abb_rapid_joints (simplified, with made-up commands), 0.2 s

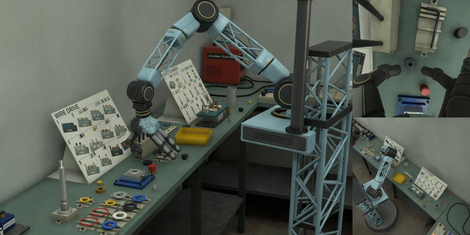R joints -19 47 47 102 -46 60 -110, 467 490 45, 2 -15 -99, -95 -31 3, 46, tips 0 -36 157, 30 125 157, 0 33 160, -30 122 159. Torso joints 480. Base. Camera -812 2098 809, 55 -78 -28, -82 -57 -1
MoveAbsJ [-19.2,47.4,47.5,102.4,-45.9,59.7,-109.9], v10, fine, tool0;
g_MoveTo 45.8;
Set_thumb [0.0,-35.7,157.4];
Set_index [30.3,124.8,156.9];
Set_middle [0.0,33.4,160.2];
Set_ring [-30.3,121.9,159.5];
Set_torso [479.9];
Set_base [0.0,0.0,0.0];

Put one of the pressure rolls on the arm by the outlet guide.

MoveAbsJ [-19.5,47.9,47.1,102.4,-46.3,59.2,-109.6], v10, fine, tool0;
Set_thumb [0.0,-35.6,157.5];
Set_index [30.3,124.4,157.6];
Set_middle [0.0,32.8,160.1];
Set_ring [-30.3,125.3,156.0];
